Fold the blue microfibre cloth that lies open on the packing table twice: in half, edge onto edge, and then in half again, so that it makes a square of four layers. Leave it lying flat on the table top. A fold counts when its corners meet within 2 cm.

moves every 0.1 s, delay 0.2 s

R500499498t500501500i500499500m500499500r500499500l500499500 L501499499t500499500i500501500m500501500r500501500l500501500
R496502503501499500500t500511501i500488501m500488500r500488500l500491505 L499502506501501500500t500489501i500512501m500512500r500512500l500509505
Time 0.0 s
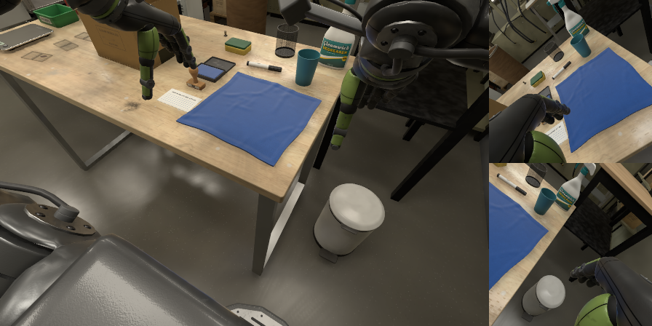C551 R543560323501600500550500587096t515488623i521606624m504606625r487607622l472604602e597520265 L467556349500600499451499413096t515512623i521394624m504394625r487393622l472396602e388531298

R488506511502498500500i500487501l500492504 L496507516501504499500i500513501l500508504
R481512518502498499500t500514501i500487500m500488500r500489500 L493514527502506498500t500485501i500513500m500512500r500512500
R476517522502497499500t500513500i500488500m500488500r500488500l501489503 L491519534503507498500t500487500i500512500m500512500r500512500l501510503
R475522523502496499500t500513500i500488500m500488500r500488500l500487502 L491523535503507499500t500487500i500512500m500512500r500512500l500513502e512556520
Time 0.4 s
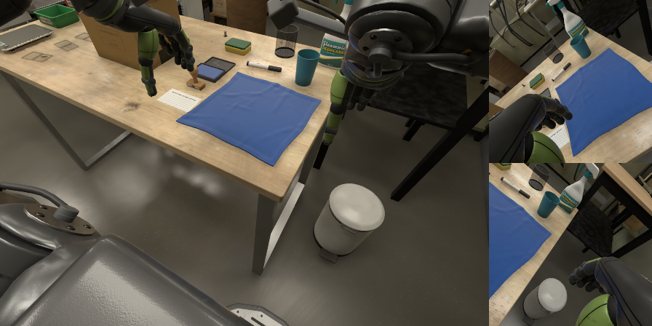C551 R539562327501600501548498588081t515498624i521593625m504595625r487596622l472596607e595521267 L465558354501600500448501415081t515502624i521407625m504405625r488404622l472404607e388535300

R477524522503496499500t500510500i500495500m500489500r500488500l500494501 L492526534503507499500t500495500i500506500m500511500r500511500l500506501e510542510
R480526519503497499500t500504500i500495500m500495500r500495500 L493529530503506499500t500496500i500505500m500505500r500505500
R481529517503498500500t500499500i500499500m500500499r500497500l500499499 L494531527503506499500t500499500i500501500m500500499r500503500l500501499
R482533515503498500500t501511499i500492500m500498500 L494534525502505499500t500487499i500507500m500502500
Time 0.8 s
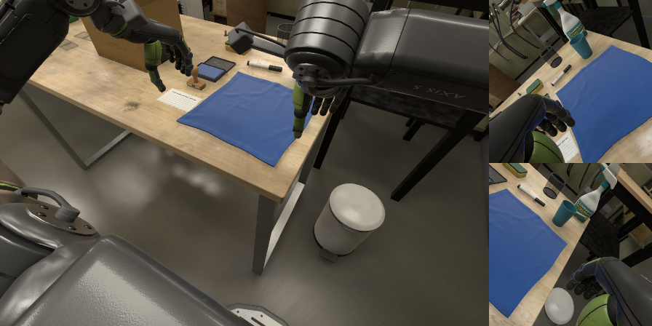C551 R528573337503600504543495590055t515512624i521582625m504582625r488582622l473584610e586525274 L461570369504600503439505421056t515490624i521418625m504418625r488418622l473416610e392557307

R484535514502498500500t500500499i500499500m500499500e483524512 L495538523502504499500t500497500i500501500m500502500
R488534511502498500500t500513499i500493500m500495500e487533511 L496537518502503499500t501487499i500507500m500505500r500501500
R492532508t499496500i500502500m500499500e491535508 L497535512501502500500t500504500i500498500m500501500
R495527504e493531505 L499529507501501500500
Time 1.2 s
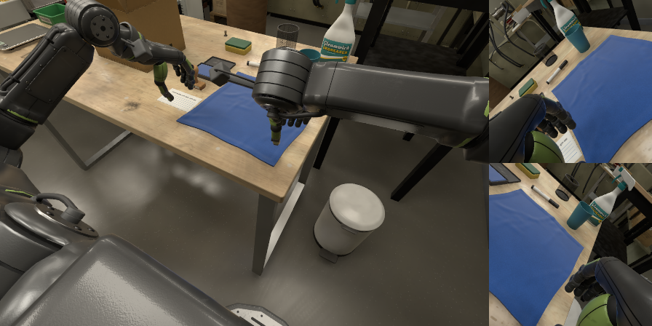C551 R521588345503600507540493591047t516517624i521577625m504580625r488580622l473582609e578534280 L458587381506600505433508426046t515482624i521423625m504420625r488420622l473418609e395569308

R497522502i500504500e495526503 L500522504
R499512500 L500512501
R500504499 L500504500
hold
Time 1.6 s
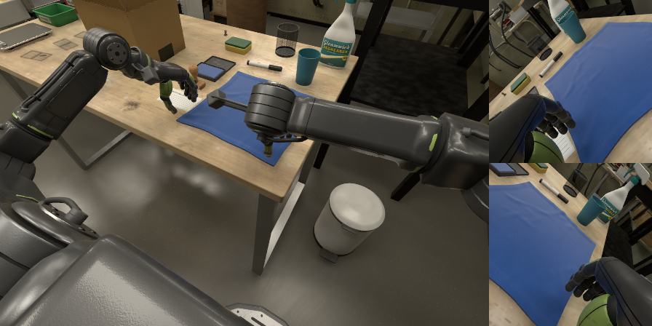C551 R519599347503600507540492591049t515515624i521579625m504579625r488580622l473582609e575547283 L458599384506600506432509427049t515485624i521421625m504421625r488420622l473418609e397576306

hold
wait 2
L501498498
R501497498 L501496497
hold
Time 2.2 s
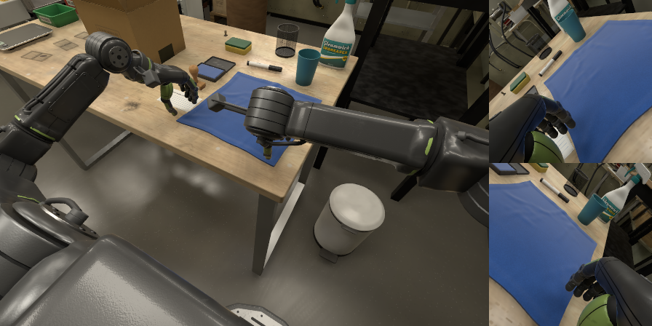C551 R518600347503600508540492591050t514514624i521579625m504579625r488580622l473582609e575548283 L457600384506600506432509427049t515485624i521421625m504421625r488420622l473418609e397577306

hold
R500499498
hold
R500500499
R501508500 L500505498
R501517501e498517500 L499512498
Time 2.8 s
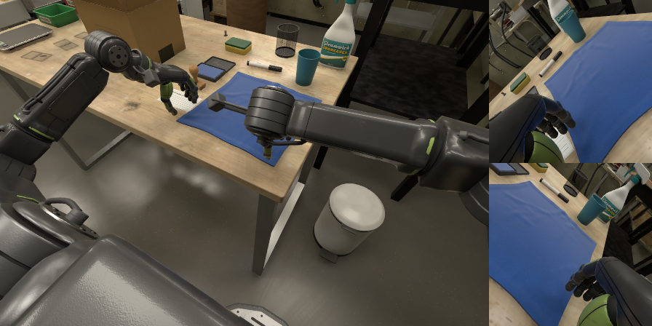C551 R518600347503600508540492591050t514514624i521579625m504579625r488580622l473582609e575548283 L458599384506600506432509427049t515485624i521421625m504421625r488420622l473418609e397576306

R501520501e497523500 L499515498
R501519500e498520499 L500515499
R501514499e497512500 L500512499
R501509498e498506500 L500508498
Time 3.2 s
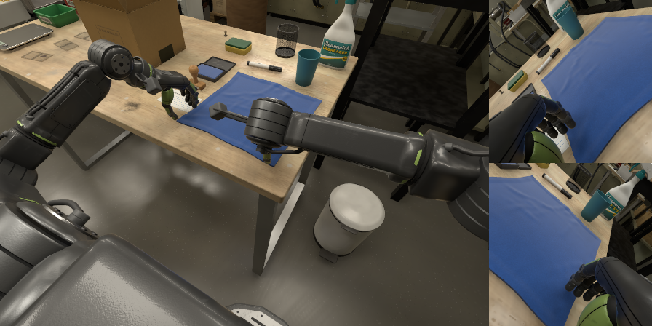C551 R519606347503600508540492591050t514514624i521579625m504579625r488580622l473582609e575554283 L457604384506600506432509427049t515486624i521421625m504421625r488420622l473418609e397579304

R500504498e498504500 L501504498
Rt501500501 L501501499
hold
hold
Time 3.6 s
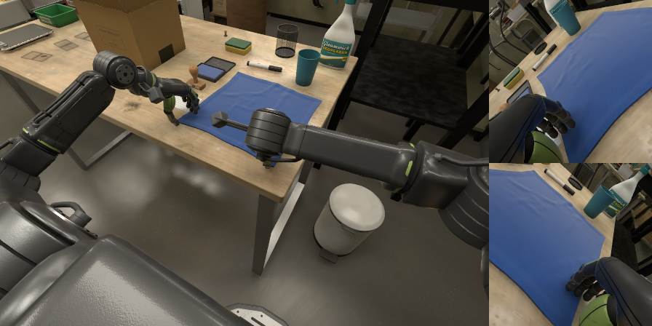C551 R519610348503600508540492591049t514515624i521579625m504579625r488580622l473582609e575558283 L457609384506600506432509427049t515486624i521421625m504421625r488420622l473418609e397581303

hold
hold
R501502500501500499500t501504500i500495500m500495500r500495500l500494500 L502499500t500495500i500505500m500505500r500505500l500506500
R502501502 L503500501
R502501503t501505500i500495500m500495500r500495500l500495500 L503500502t500495500i500505500m500505500r500505500l500506500
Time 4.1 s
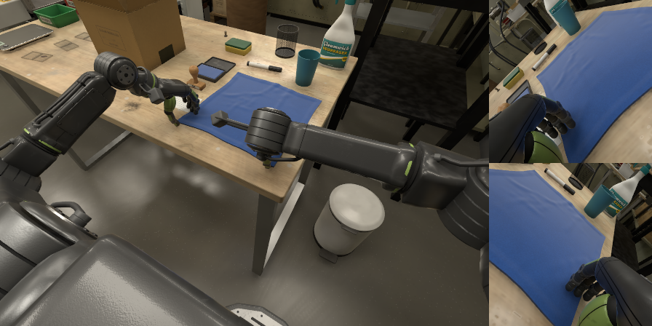C551 R519610348503600507540492591049t514515624i521579625m504579625r488580622l473582609e575558283 L457609384506600506432509427049t515486624i521421625m504421625r488420622l473418609e397581304

R502501503i500495500m500495500r500495500l500495500 L503499502t500496500i500505500m500505500r500505500l500505500
R502501503t501505500i500495500m500495500r500495500l500495500 L503498502t500497500i500505500m500505500r500505500l500505500
R503501503t501505500i500495500m500495500r500495500l500495500 L504498502t500497500i500505500m500505500r500505500l500505500
R503501503t501506500i500495500m500495500r500495500l500495500 L504498502t500497500i500505500m500505500r500505500l500505500
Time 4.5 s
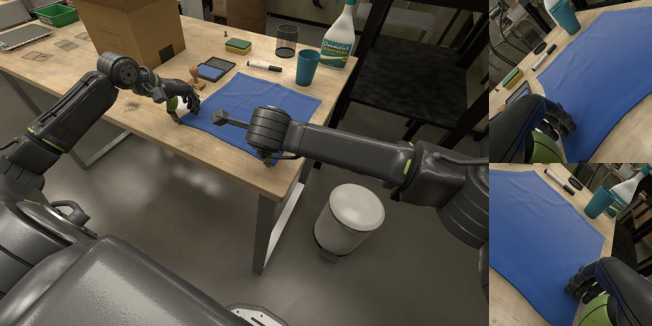C551 R519610349503600508540492591043t514515625i521573625m504573625r488574622l473575609e574557283 L458610385506600506432509427038t515480624i521427625m504427625r488426622l473425609e398581305

R503501503t500506500i500495500m500495500r500495500l500495500 L503499501t500496500i500505500m500505500r500505500l500505500
R502501503t500507500i500495500m500495500r500495500l500495500 L503499501t500496500i500505500m500505500r500505500l500505500
R502501503t500507500i500495500m500495500r500495500l500495500 L503499502t500496500i500505500m500505500r500505500l500505500
R503501503t500507500i500495500m500495500r500495500l500495500 L503498502t500496500i500505500m500505500r500505500l500505500
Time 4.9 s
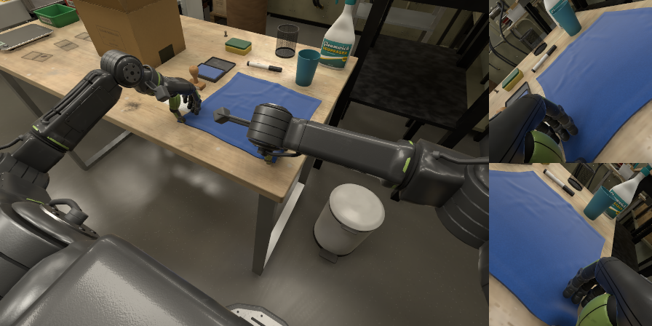C551 R520610351503600508539492592034t515518625i521567626m504567625r488568622l473568609e574557283 L460610386506600506432508427028t515477624i521434625m504434625r488433622l472432609e399582306

R503500503t500508499i500494500m500495500r500494500l500495500 L504498502t500496500i500505500m500505500r500505500l500505500
R503500503t500508499i500494500m500495500r500494500l500495500 L504498501t500496500i500506500m500505500r500505500l500505500
R502500503t500508500i500494500m500495500r500494500l500495500 L503498501t500495500i500506500m500505500r500505500l500505500
Ri500494500m500496500r500494500l500495500 L502498500t499495500i500506500m500505500r500505500l500505500
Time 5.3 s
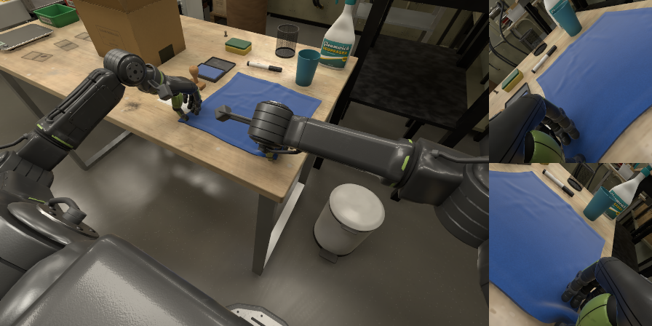C551 R520610352503600508540492591022t515523625i521560626m504560625r488561622l472562609e574557283 L461609387506600506432508427017t515472624i521440626m504440625r488439622l472438609e401582307

R501498499t500505500i500494500m500496500r500494500l500495500 Lt499495500i500506500m500505500r500505500l500505500
Rt500507499i500494499m500496500r500494500l500495500 Lt500495500m500505500r500506500l500504500
Rt500507499i500493498m500495500r500494500l500495500 Lt500495500
Rm500495500r500495499l500495500 Lt500495500
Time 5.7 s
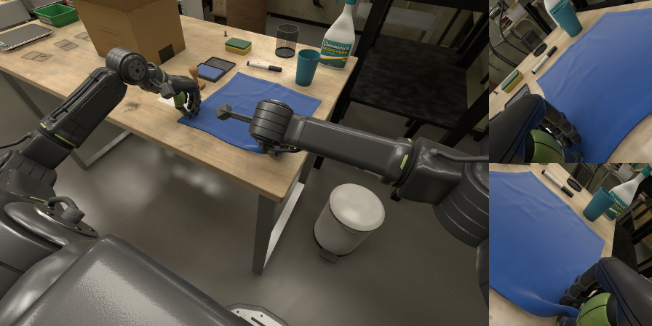C551 R521610353504600508540491591008t515531625i521553626m504555625r488554622l472556609e573557283 L462609388506600506432508427005t515466624i521447626m504446625r488445622l472444609e401582308

Rt500502500m500495500 L500497498t500495500
Rt500506499i499497499m500499499 Lt500495500
Rt501513497i499494498m500497498l501499500 Lt500497499i500503499m500501500
Rt502519494i499491496m500496497 Lt501492497i500505498m500502499
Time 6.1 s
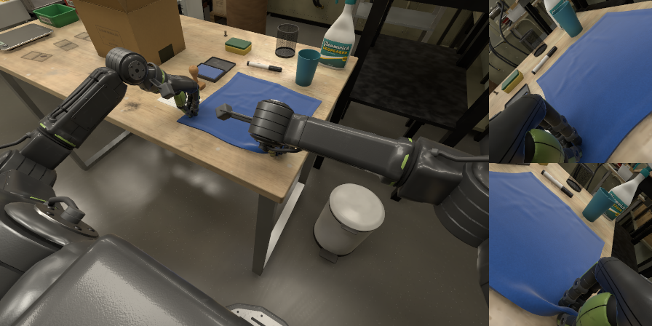C551 R521610353504600508540491591004t515532625i522550626m504551626r487547621l472550609e573557283 L461609388506600506432508427000t515461625i521449626m504449625r488449622l472447609e401582308

Rt502520494i499489496 Lt501489496i499507497m500503498
Rm501494498 Lt502485494i499509496m500504498
Rt502519494
R500496498 L501496499
R499487498t502520493i498489495m500494497 L501488498t502487495
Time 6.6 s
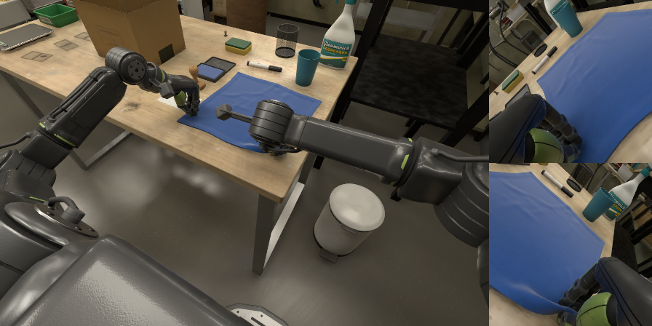C551 R521610353504600508540491591002t515534625i522550626m504551626r487547621l473549609e573557283 L461609388506600506432508427000t515457624i521449625m504451625r488449622l472447609e401582308

R498477498 L501477496
R496466497500499501500 L500465494
R495457494 L498457492500501501500
R494452490499500501500 L495452489499501501500
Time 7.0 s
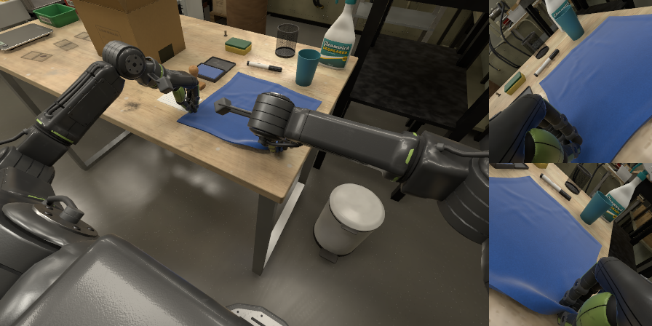C551 R520605353504600508540491591001t514534625i520551626m504551626r487547621l473549609e573554283 L462604387506600506432509427000t514457623i522449625m504451625r488449622l472447609e401580309

R493452487499500502500e498468499 L493453487499500501500
R493458486499500502500e498464497 L492459486499500501500
R494468487e497468496 L493469487
R497483492e496482498 L496483493
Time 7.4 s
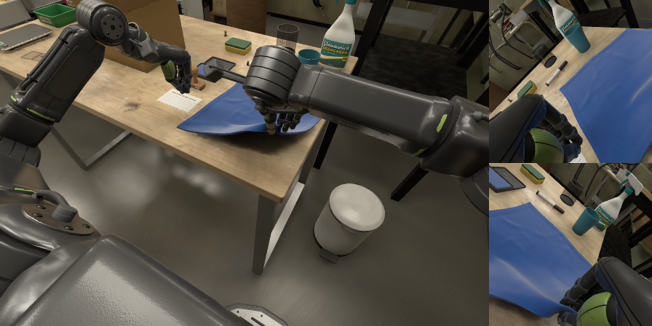C551 R517585350501600507539493592001t514535625i520551626m503551626r487547621l473549609e573542283 L460584384505600506431507428000t514457623i522449625m504451625r488449622l472447609e399571311

Re497495500
R501500500500500501500
L501499499
hold
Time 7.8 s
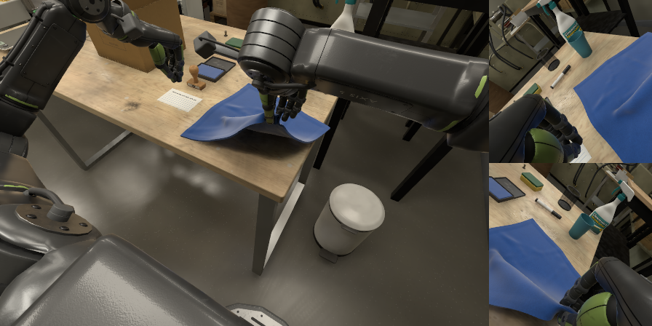C551 R516577347501600507539493592001t514535625i520551626m503551626r487547621l473549609e573533282 L458576381505600505431507428000t514457623i522449625m504451625r488449622l472447609e398567312

hold
hold
hold
L500499499
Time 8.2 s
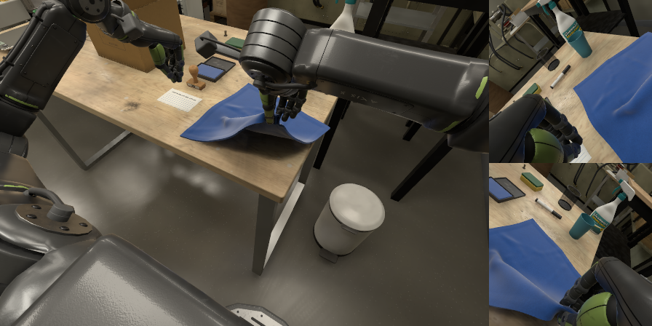C551 R516577347500600507540494592001t514535625i520551626m503551626r487547621l473549609e573533282 L458576381505600505431507427000t514457623i522449625m504451625r488449622l472447609e397567311

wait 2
L504507490500499500500
L507517482501498500500t502493497i499504498m500498499r500495500l500496501
L509527479501498499500t501510501i500489501m500487502r499485501l498487502
L509533479501499499500t500525502i500477501m499476503r500474500l499477501
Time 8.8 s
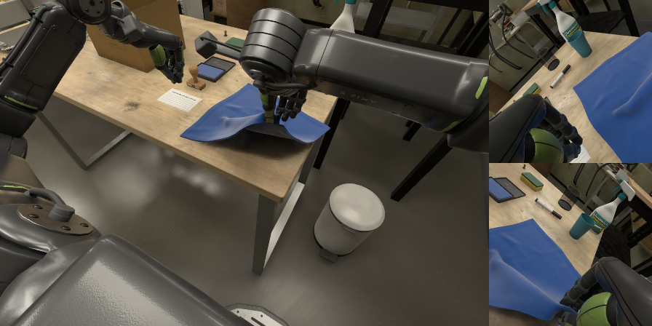C551 R516577347500600507539494592001t514535625i520551626m503551626r487547621l473549609e573533281 L458578379505600505432507427000t514457623i522449625m504451625r488449622l472447609e397567310

L507534484501499499500t500528501i501477500m500475500r500480500l501478499
L505532489i500481499
L503526493m501491498r500493499l502492499
L502518496
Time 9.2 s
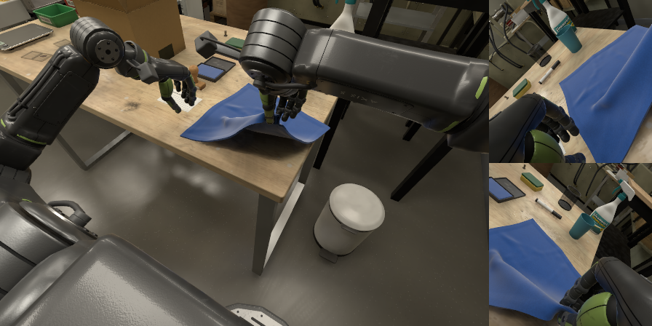C551 R516577347500600507539494592001t514535625i520551626m503551626r487547621l473549609e573533282 L462592372506600507433509426032t515476625i522430626m503430627r487427622l471426611e396579303

L501509498l500498500
hold
hold
hold
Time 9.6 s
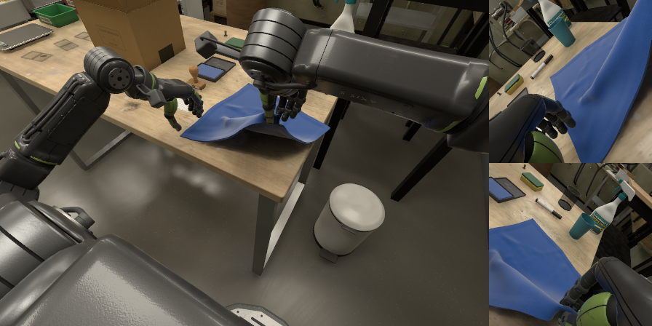C551 R516577347500600507539494592001t514535625i520551626m503551626r487547621l473549609e573533282 L463601370506600507434509426049t515485624i521421625m504421625r487420621l473418609e396585299

hold
hold
L501498499
hold
L501499499
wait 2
L501507498
L502514498
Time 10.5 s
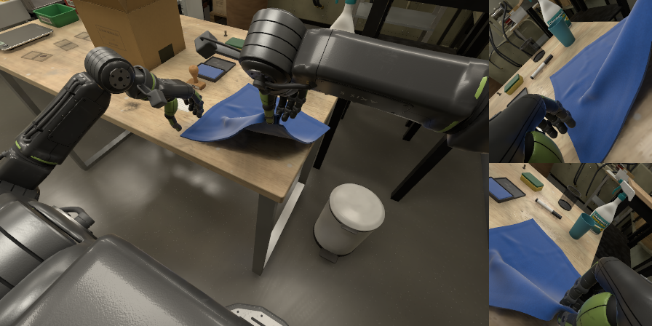C551 R516577347500600507539494592001t514535625i520551626m503551626r487547621l473549609e573533282 L463601370506600507434509426050t515485624i521421625m504421625r487420621l472418609e397585299

L502516498
L500514499
L500510499
L501506499
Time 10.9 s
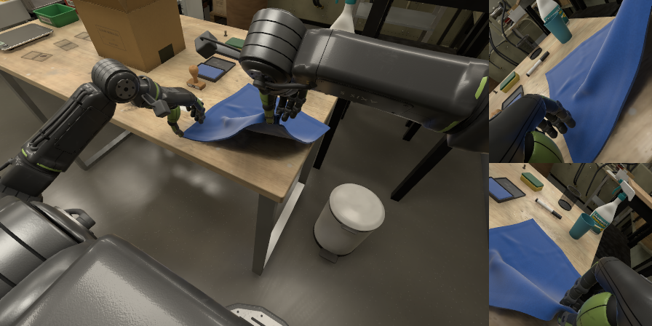C551 R516577347500600507539494592001t514535625i520551626m503551626r487547621l473549609e573533282 L463607370506600506433509426050t515485624i521421625m504421625r487420621l472418609e397587297

L501503499
hold
L500499498
hold
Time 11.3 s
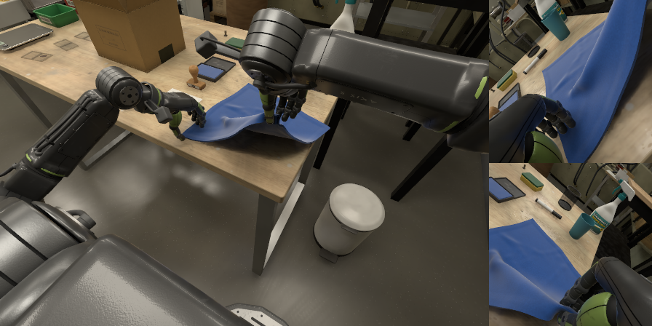C551 R516577347500600507539494592001t514535625i520551626m503551626r487547621l473549609e573533282 L463610370506600507433509426050t515485624i521421625m504421625r487420621l472418609e397589296

Lt500494500i500505500m500504500r500505500l500504500
L502499500
L503500501i500505500m500504500r500505500l500504500
L503499502t500496500i500505500m500504500r500505500l500504500
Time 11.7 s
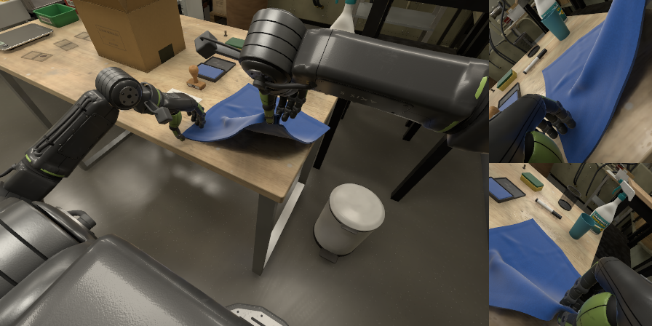C551 R516577347500600507539494592001t514535625i520551626m503551626r487547621l473549609e573533282 L463610370506600506433509426045t515483624i521423625m504423625r487422621l472420609e397589296

L503499502i500505500m500504500r500505500l500504500
L503499502t500497500i500505500m500504500r500505500l500504500
L503499502t500497500i500505500m500504500r500504500l500504500
L504499502t500496500i500505500m500504500r500504500l500505500
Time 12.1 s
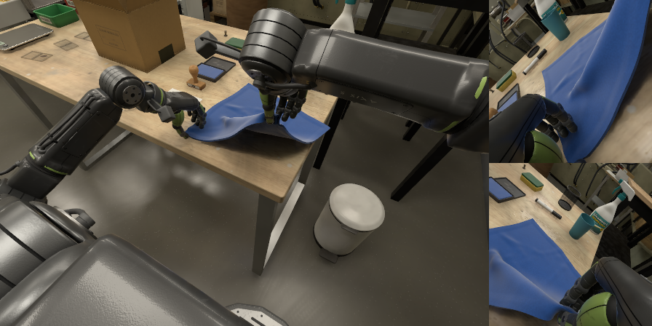C551 R516577347500600507539494592001t514535625i520551626m503551626r487547621l473549609e573533282 L464610371506600506433508426035t515479624i521429625m504428625r487429621l472425609e398589297

L504499501i500505500m500504500r500504500l500505500
L503499501t500496500i500505500m500504500r500504500l500505500
L503499502t500496500i500505500m500504500r500504500l500505500
L503499502t500496500i500505500m500504500r500504500l500506500
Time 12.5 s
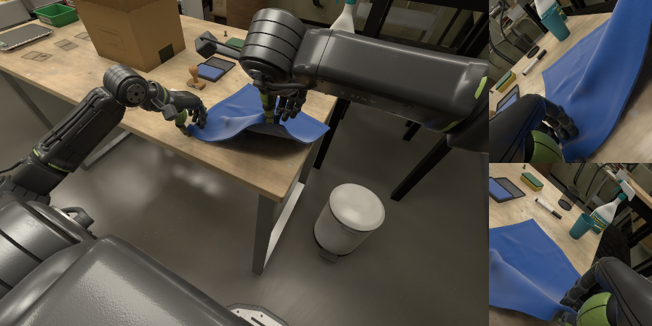C551 R516577347500600507539494592001t514535625i520551626m503551626r487547621l473549609e573533282 L466610372506600506433508426027t515476624i521435625m504433625r487434621l472431609e399589299

L503498501t500496500i500505500m500504500r500504500l500506500
L503498501t500495500i500505500m500504500r500504500l500506500
L503498502t500495500i500505500m500504500r500504500l501506500
Lt500495500i500505500m500504500r500505500l501506500
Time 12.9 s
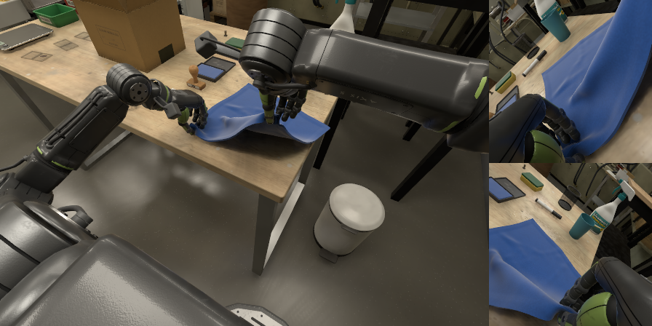C551 R516577347500600507539494592001t514535625i520551626m503551626r487547621l473549609e573533282 L467610373506600506433508426016t515471624i521441625m504438625r487439621l472438609e400589300

L501498499t500495500i500506500m500504500r500505500l500506500
L501497498t500495500i500506500m500504501r500505500l500506500
Lt500494500i499507499m500504501r500505500l500506500
Lt500493499m500505500r500505500
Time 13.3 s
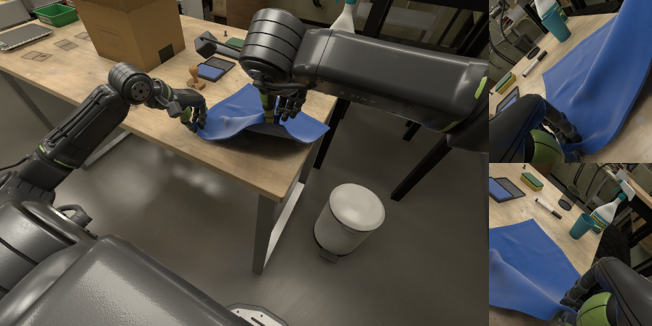C551 R516577347500600507539494592001t514535625i520551626m503551626r487547621l473549609e573533282 L467610374506600506434509426007t515466625i522447626m504442625r487444621l472446610e400588301

Lt500495499m500506499r500505500
Lt501497499i500503499m500506499r500505500
Lm500506499
Lt501495499m500504499
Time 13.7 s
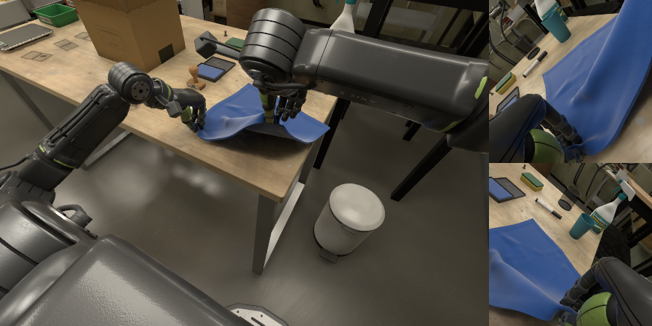C551 R516577347500600507539494592001t514535625i520551626m503551626r487547621l473549609e573533282 L468610374506600507434509426003t514466625i521448626m504447626r487450622l472450610e400588301

Lt501489497i499506498m500502498
Lt501482495i499509497m500503498
Lt502479493i498512496m500505497
hold
Lt502480493
hold
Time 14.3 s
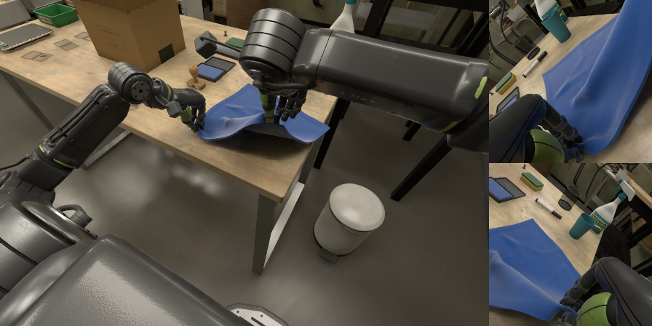C551 R516577347500600507539494592001t514535625i520551626m503551626r487547621l473549609e573533282 L468610374506600507434509426001t515464625i521448626m503448626r487453622l472451610e400588301

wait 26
L499490500
R501498498 L497480502
R501496498 L495470505
R501494499 L494463506e501484514
R502491501 L494456508
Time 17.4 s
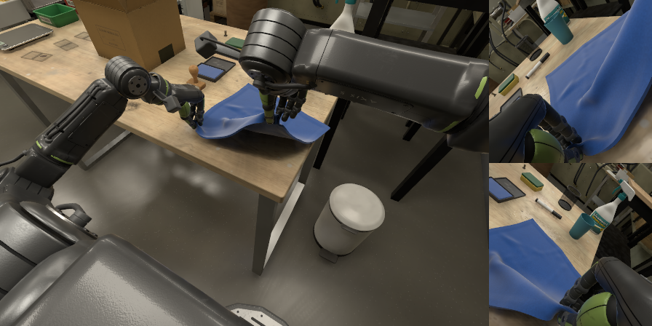C551 R516577347500600507539494592001t514535625i520551626m503550626r487547621l473549609e573533282 L467606375506600507434509426001t514464625i520448626m503448626r487453622l472451610e400586303

R502488503500499499500 L493453511
R504484506501499498500e494485498 L493452514501499500500
R505480510502499497500e493479496 L495453515501499499500
R507476513503498498500e493482497 L498452516501499499500
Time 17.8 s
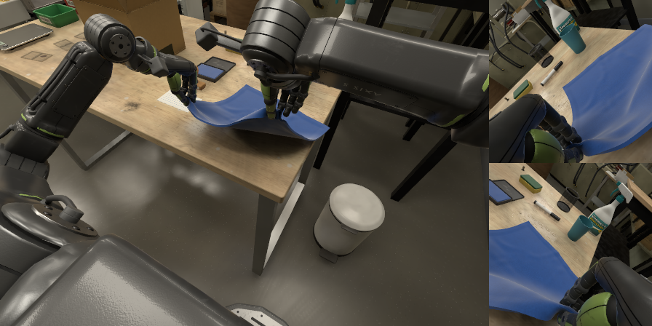C551 R517574348501600507539494592001t514535625i520551626m503550626r487547621l473549609e573532281 L464588379506600507434509426001t514464625i520448626m503448626r487453622l472451610e400577310

R508474514503498498500e495488497 L500452517502499499500
R509472515503498499500 L503455517502499499500
R508471515503498499500 L505460516502499499500
R507475512502498499500 L505468512503499498500
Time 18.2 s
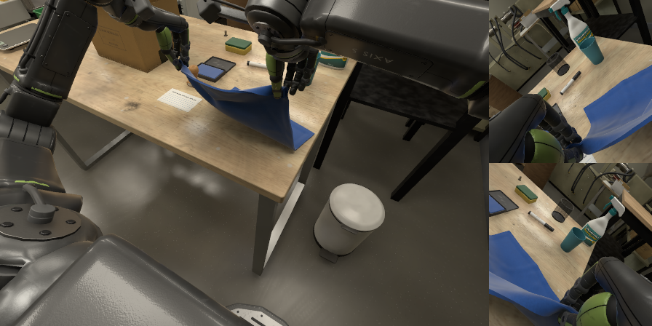C551 R520564354504599510536489592001t514535625i520551626m503551626r487547621l473549609e571524280 L462567387507599508435511425001t514464625i520448626m503448626r487453622l472451610e407568320

R505481508501498500500e494491498 L504478508
R502489504 L502488504
R501496500501500500500 L501495500501499500500
hold
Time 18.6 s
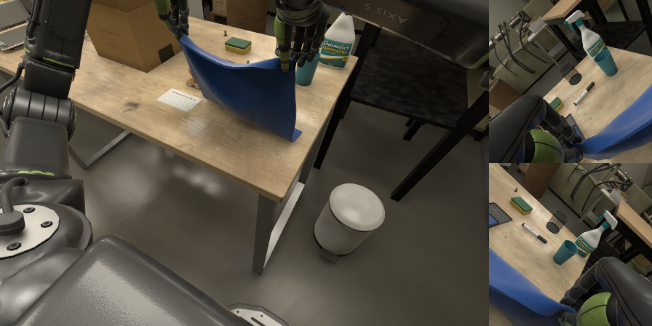C551 R522554360505599512533487593001t514535625i520551626m503551626r487547621l473549609e569520278 L464554393509599510436514424001t514464625i521448626m503448626r487453622l472451610e415562327

hold
hold
hold
hold
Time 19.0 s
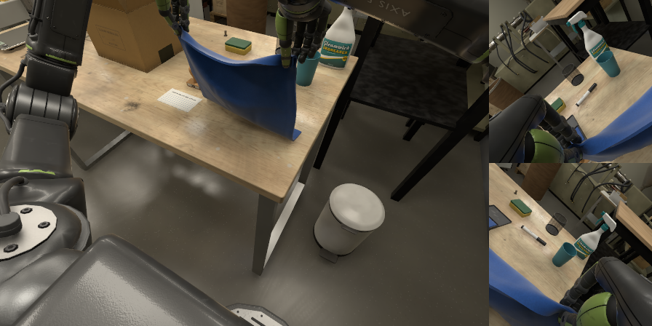C551 R522553361505599513533486593001t514535625i520551626m503551626r487547621l473549609e568519278 L464553394509599511437514424001t514464625i521448626m503448626r487453622l472451610e415562328

hold
hold
hold
hold
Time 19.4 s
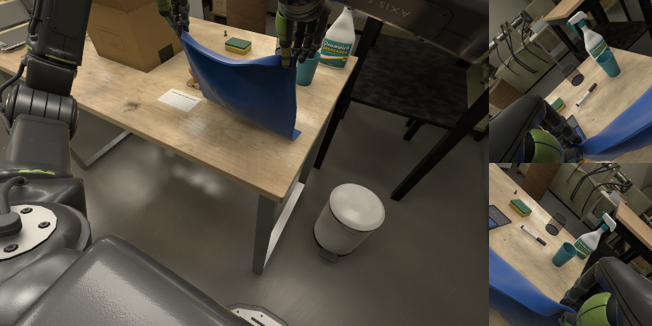C551 R522553361505599513533486593001t514535625i520551626m503550626r487547621l473549609e569519278 L464553394509599511437514424001t514464625i521448626m503448626r487453622l472451610e415562328

hold
hold
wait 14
R496507490500501501500 L498507493499501501500
R491517481499502501500 L494517486499503501500
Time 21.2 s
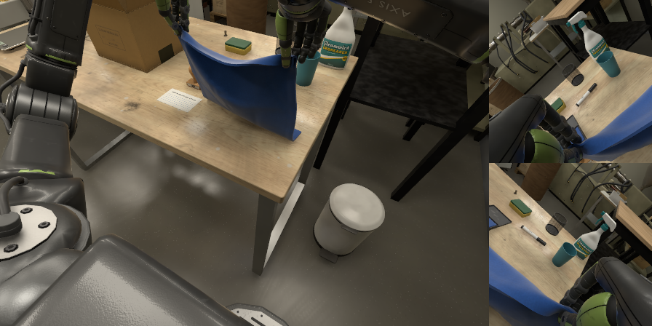C551 R522553361505599513533486593001t515535625i520551626m503550626r487547621l473549609e569519278 L464553394509599511437514424001t514464625i521448626m503448626r487453622l472451610e415562328

R487526474498503501500 L491526482498504502500
R485532471497504502500 L489532480498504502500
R485536472497505502500 L490535480498504502500
R486536474497504502500 L491535481497504502500e479511477
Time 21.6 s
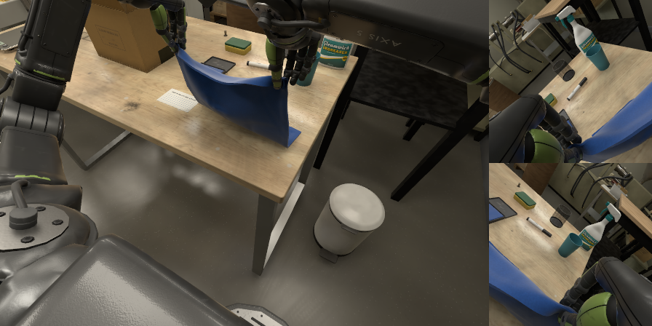C551 R518563352503599511537488592001t514535625i520551626m503550626r487547621l473549609e570521279 L461563388507599508433511426001t514464625i520448626m503448626r487453622l472451610e409565323

R490530478497503502500 L493530485497503502500
R493523484498503502500 L495524489498503502500
R497512491 L498512493
hold
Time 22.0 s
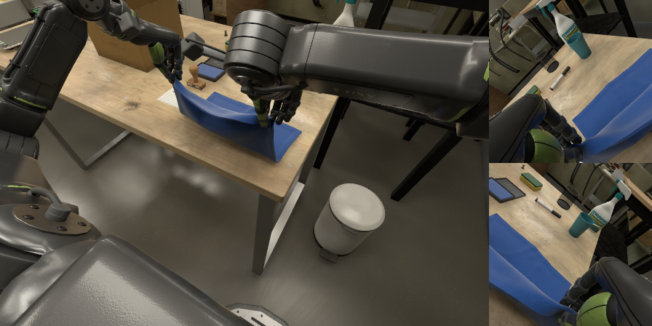C551 R512577342500600507542493590001t514535625i520551626m503550626r487547621l473549609e571526281 L457577381505600505429507430001t514464625i520448626m503448626r487453622l472451610e400570313

R500499498
hold
L500499499
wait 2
L500499499
